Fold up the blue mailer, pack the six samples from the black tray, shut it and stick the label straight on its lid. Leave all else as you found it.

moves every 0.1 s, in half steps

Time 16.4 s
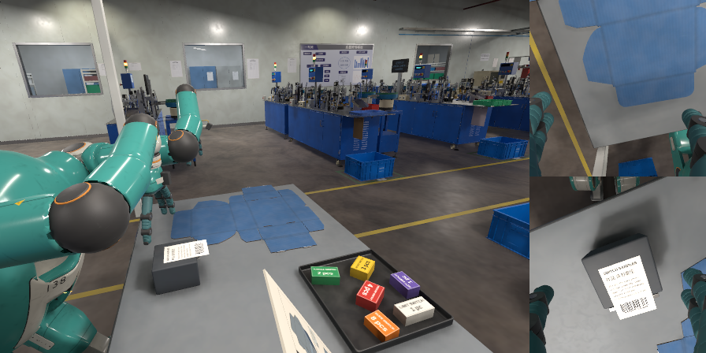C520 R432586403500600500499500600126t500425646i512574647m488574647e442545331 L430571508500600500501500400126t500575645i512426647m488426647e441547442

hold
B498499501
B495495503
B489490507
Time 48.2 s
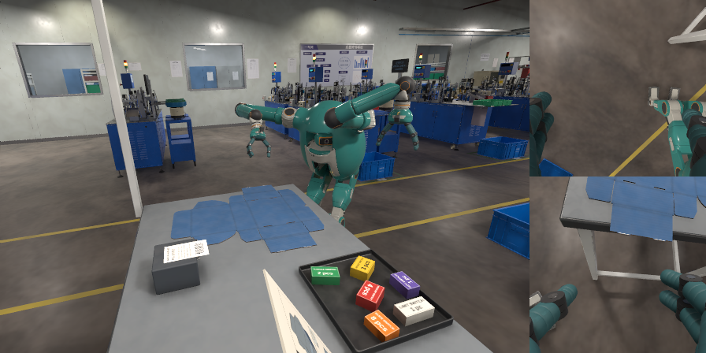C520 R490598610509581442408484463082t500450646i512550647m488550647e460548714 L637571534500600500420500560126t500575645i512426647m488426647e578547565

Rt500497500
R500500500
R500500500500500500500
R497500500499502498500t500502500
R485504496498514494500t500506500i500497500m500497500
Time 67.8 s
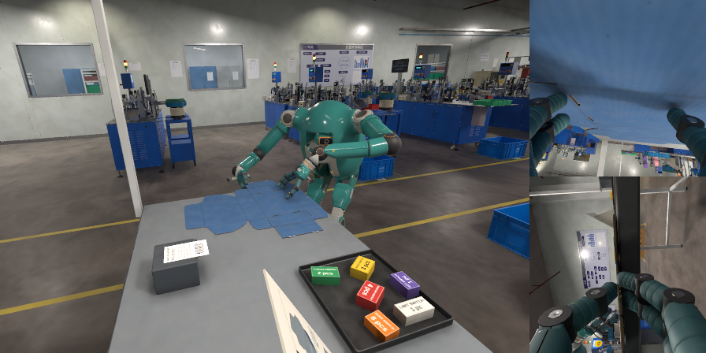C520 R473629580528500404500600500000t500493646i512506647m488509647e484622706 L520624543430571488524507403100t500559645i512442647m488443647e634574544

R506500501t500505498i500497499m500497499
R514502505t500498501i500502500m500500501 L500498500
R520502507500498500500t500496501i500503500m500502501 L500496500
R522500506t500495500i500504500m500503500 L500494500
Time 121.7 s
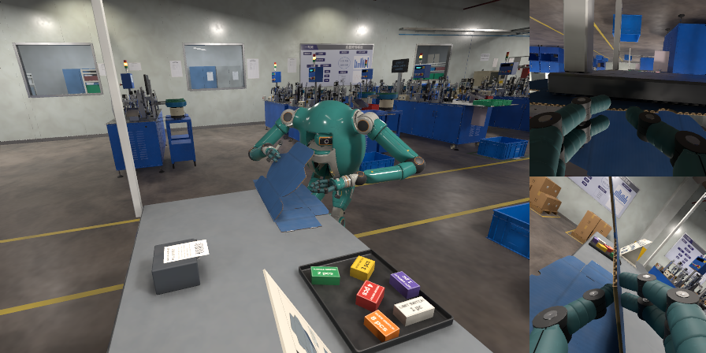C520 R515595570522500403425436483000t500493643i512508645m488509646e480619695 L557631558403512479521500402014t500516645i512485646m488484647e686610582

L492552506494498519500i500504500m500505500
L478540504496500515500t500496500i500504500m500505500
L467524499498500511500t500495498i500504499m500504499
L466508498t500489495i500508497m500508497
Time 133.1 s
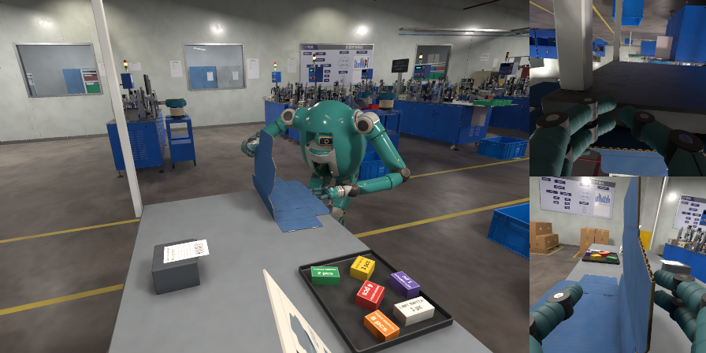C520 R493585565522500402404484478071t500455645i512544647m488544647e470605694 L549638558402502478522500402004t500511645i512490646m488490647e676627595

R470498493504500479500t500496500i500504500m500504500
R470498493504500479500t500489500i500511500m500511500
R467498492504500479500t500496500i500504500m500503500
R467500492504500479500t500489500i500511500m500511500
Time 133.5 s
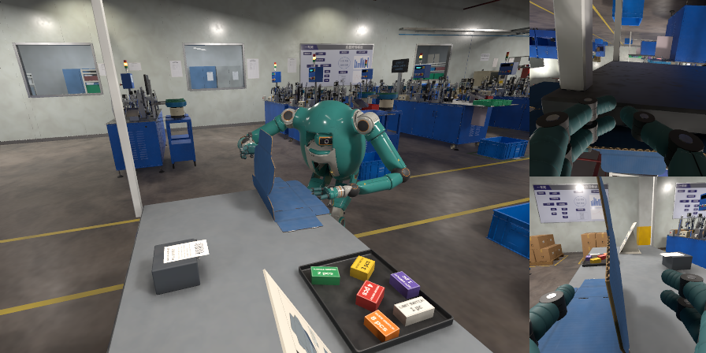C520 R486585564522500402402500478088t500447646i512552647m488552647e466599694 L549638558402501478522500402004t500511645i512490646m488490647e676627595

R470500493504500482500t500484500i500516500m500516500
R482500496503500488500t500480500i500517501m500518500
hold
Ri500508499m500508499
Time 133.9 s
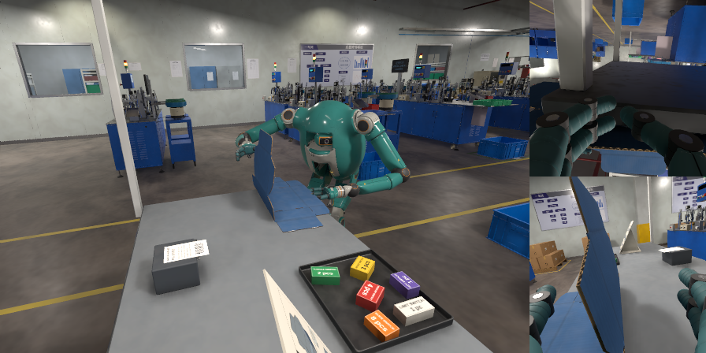C520 R483585563522500402403508478126t500427646i512570648m488571647e464594694 L549638558402501478522500402004t500511645i512490646m488490647e676627595

Rt500497499
R500500500t500499500
Rt500499500
Ri500501500
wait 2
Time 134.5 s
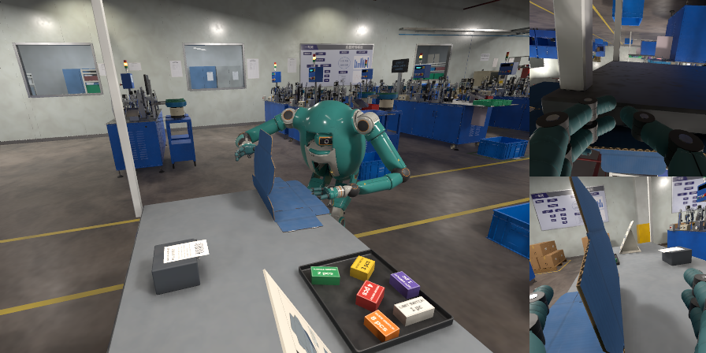C520 R483585563522500402403508478126t500425646i512574647m488574646e464594694 L549638558402501478522500402004t500511645i512490646m488490647e676627595

hold
hold
R500498500
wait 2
R501500502
hold
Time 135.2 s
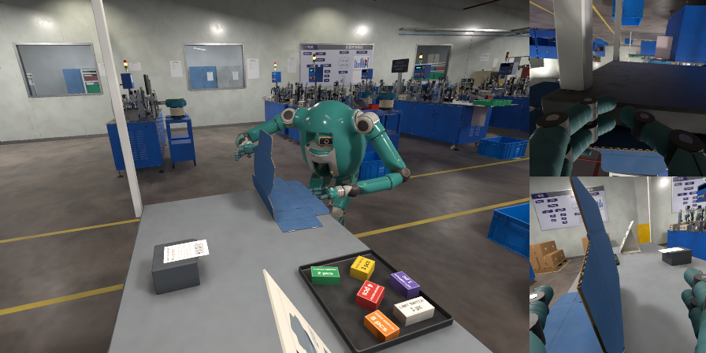C520 R483585563522500402403508478126t500425646i512574647m488574646e464594694 L549638558402501478522500402004t500511645i512490646m488490647e676627595

R500500503500500503500t500504500i500496500m500496500
R497502520500500507500t500504501i500497501m500497501
R494502539501500514500t500503500i500497500m500497500e495484541
R491502564502498523500t500509500i500491500m500496500e499488566
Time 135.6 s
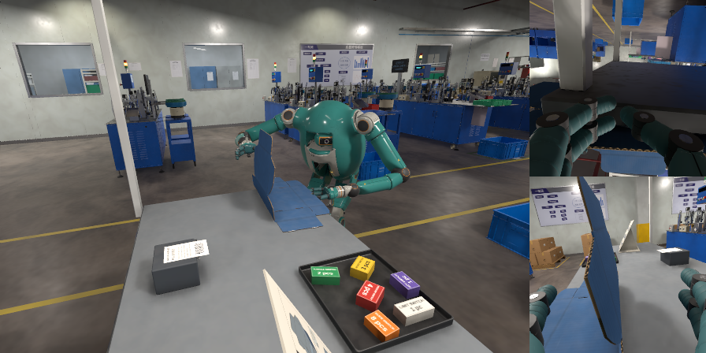C520 R483585567522502402402502478125t500428646i512571647m488571647e463592699 L549638558402501478522500402004t500511645i512490646m488490647e676627595

R491504582503496530500t500510499i500489499m500489499e501480582
R496506575502496536500t500510499i500490499m500489499e501472574
R502504553503496538500t500507499i500490499m500489499e499468553
R510508527508494534500t500506500i500488500m500488500e494466525
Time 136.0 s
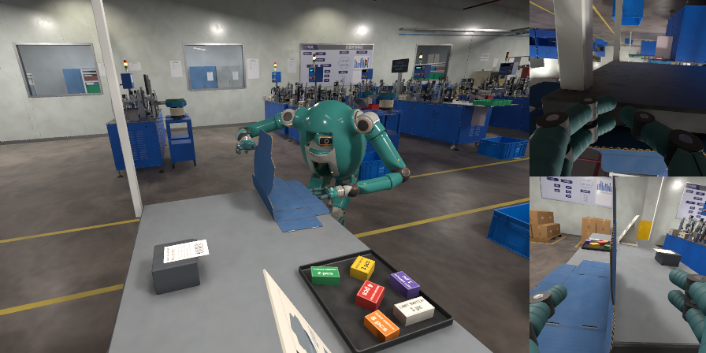C520 R481586582523509403405478476101t500440645i512558646m488558646e463586713 L549638558402501478522500402004t500511645i512490646m488490647e676626595

R517510510512492533500t500505500i500487500m500487500e490462503
R524512502514490532500t500506500i500494500m500489500e488468491
R530514500515490531500t500507500i500492500m500492500
R533520498515492531500t500508500m500494500
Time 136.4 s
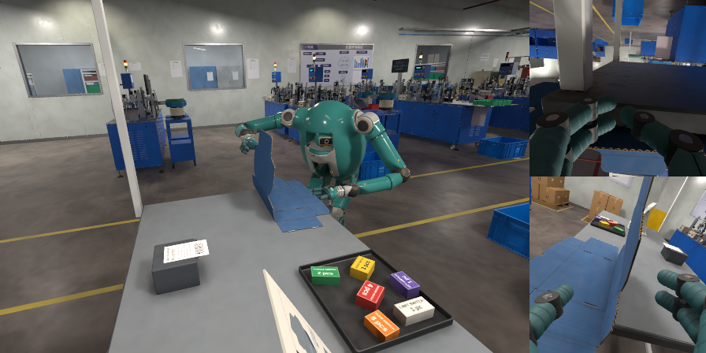C520 R486590584525525406415459466082t500447645i512547646m488545646e461580712 L549638558402502478522500402004t500511645i512490646m488490647e676627595

R535520497514492532500t500509500i500491500m500494500
R536524495515492531500t500509500i500495500m500495500
R536522495517492532500t500509500i500492500m500491500
R534522495515492534500t500508500i500495500m500490500
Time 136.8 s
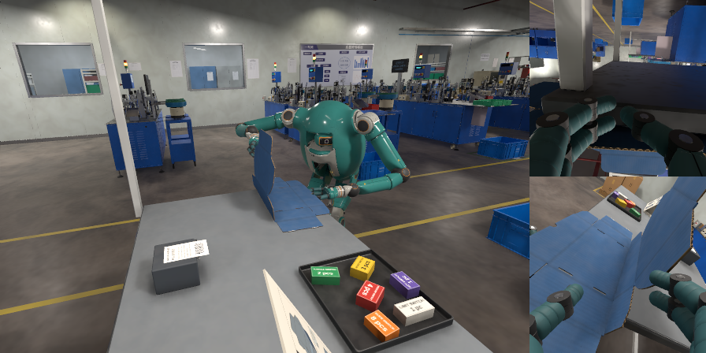C520 R494594583522541411429445457064t500457646i512539646m488539646e460580706 L549638558402501478522500402004t500511645i512490646m488490647e676627595

R531522492514490532500t500511500i500492500
R527522490515490531500t500512500i500489500m500494500
R523520490515490531500t500512500i500488500m500492500
R516518488514490532500t500507500i500494500m500495500
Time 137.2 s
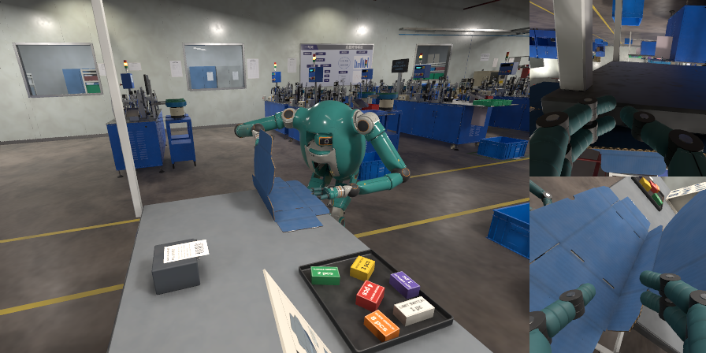C520 R500600581517555418447435446041t500470646i512528647m488529646e459580697 L549638558402502478522500402004t500511645i512490646m488490647e676627595

R510516487513486530500t500505500i500495500m500496500
R505514486510480527500t500505500i500495500m500496500
R502512486508476524500t500505500m500496500
R502510483508476524500t500505500i500496500m500496500
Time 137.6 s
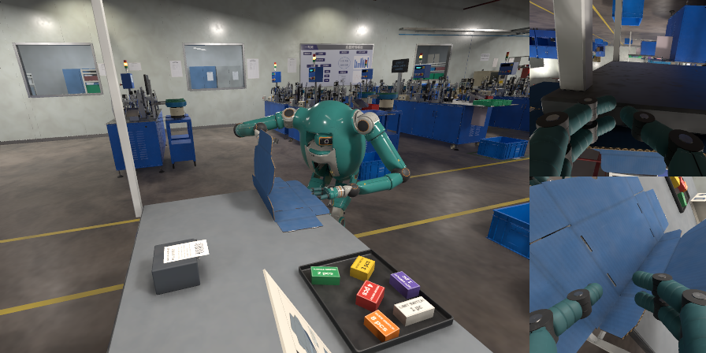C520 R501603579515564425470430435029t500477646i512522646m488524646e459577689 L549638558402501478522500402004t500511645i512490646m488490647e676627595

R503510480506476525500t500504500i500496500m500496500
R503508480506474525500t500503500m500496500
R503508480508474524500t500503500i500496500m500496500
R504508479508476524500m500496500
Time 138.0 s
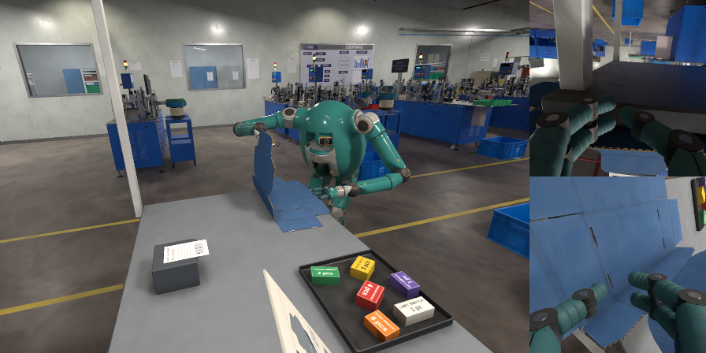C520 R502605575517571431496431428020t500481646i512518646m488520646e459575681 L549638558402501478522500402004t500511645i512490646m488490647e676627595

R504508479506476525500t500502499i500499500m500499500
R503508478506474525500t500507498i500495499m500496499
R502508476508474524500t500504500i500496500m500496500
R505510476508476524500e509482458
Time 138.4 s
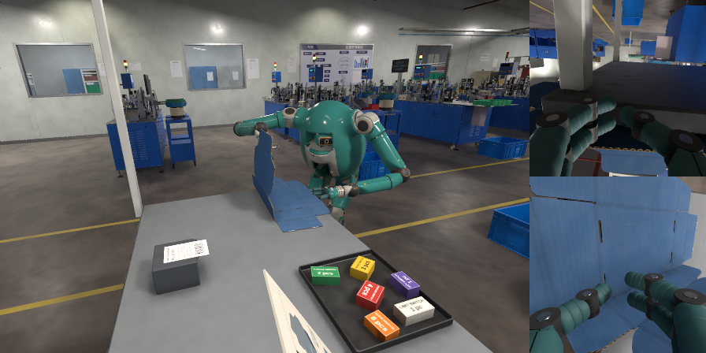C520 R503607570515577438523436426011t500486644i512514646m488516646e461573672 L549638558402502478522500402004t500511645i512490646m488490647e676627595

R504512475506476525500t500501501i500497501m500497501
R502514473506476525500t500500501i500499500m500501500
R502516473506474525500t500504499i500497499m500497499
R503516470508474527500t500502500i500497500m500497500
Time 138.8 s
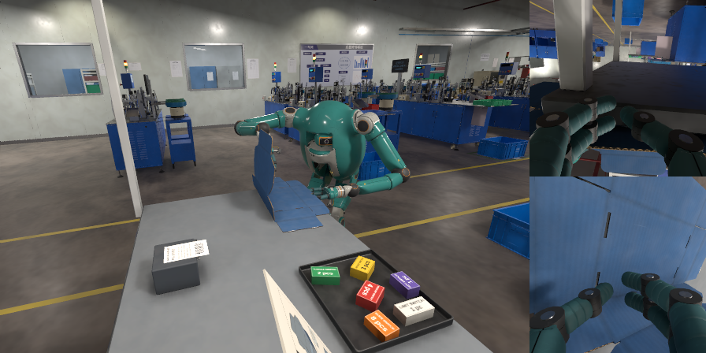C520 R503610564511583445547447430008t500487646i512512646m488514646e464570663 L549638558402501478522500402004t500511645i512490646m488490647e676627595

R505522469508476524500t500503499i500498500m500498500
R505534466506482518500t500507497i500495498m500495498
R502544466502488513500t500504500i500495500m500496500
R500546470
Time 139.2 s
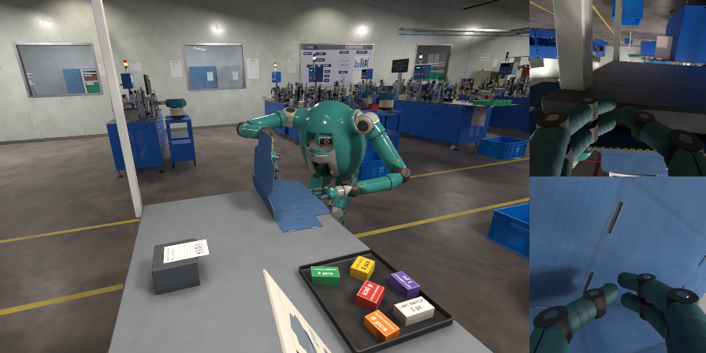C520 R504616558507586450563457435000t500492644i512508646m488510645e468571654 L549638558402502478522500402004t500511645i512490646m488490647e676627595

R500540477t500501502
R500524487t500502501i500498500m500496501
R500508497
R500500500t500503499i500497499m500498499
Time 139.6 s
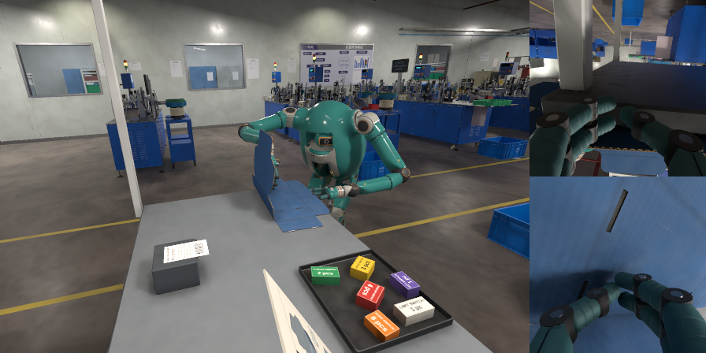C520 R504623554506586450565458436000t500494646i512505647m488506647e470574652 L549638558402502478522500402004t500511645i512490646m488490647e676627595

Rt500509496i500492497m500494497
Rt500513493i500489495m500491495
R500500500t500514493i500488495m500490496
R500506500i500489495m500491496
R500512500
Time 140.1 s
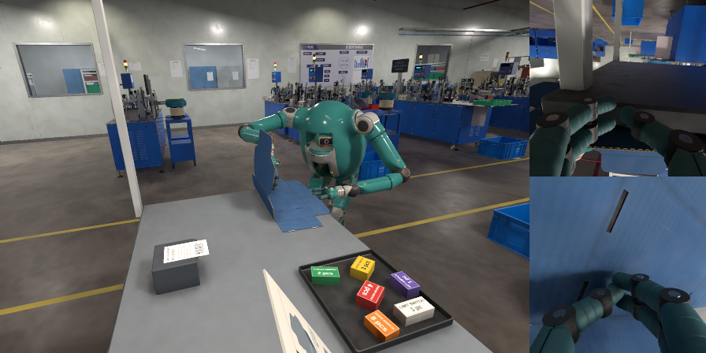C520 R504623554506586450565458436000t500498644i512503646m488504645e470574652 L549638558402501478522500402004t500511645i512490646m488490647e676627595

R500514500t500509495i500492496m500494497
R500514500
R500520500t500510495i500492496m500493497
R500524500t500512494i500490496m500492496
